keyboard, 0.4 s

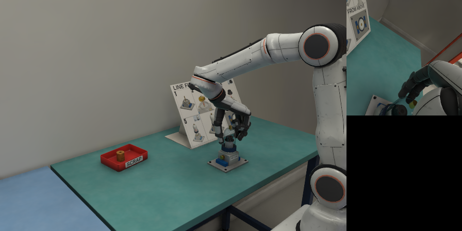R 225 496 1172, 3 100 0, 88 -3 47, 60, tips 21 26 176, 34 107 178, 9 107 178, -14 58 93, -31 57 82. Base. Camera 614, 0 33 94, 100 0 0

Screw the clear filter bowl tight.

> d1 f1 w1 q42 x1 little 0 -1 2
